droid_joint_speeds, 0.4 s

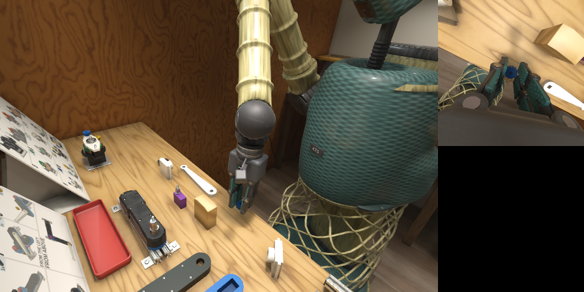R joints 146 1 44 117 -40 -42 38, 558 109 59, 5 1 -100, 51 -86 1, 22. Torso joints 454. Base. Camera 814 501 485, -37 -79 -49, -92 40 4

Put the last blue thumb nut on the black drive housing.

[0.34, 0.19, -0.24, 0.17, -0.39, 0.38, 0.01, 1.00, -0.001, 0.000, 0.000, 0.000]
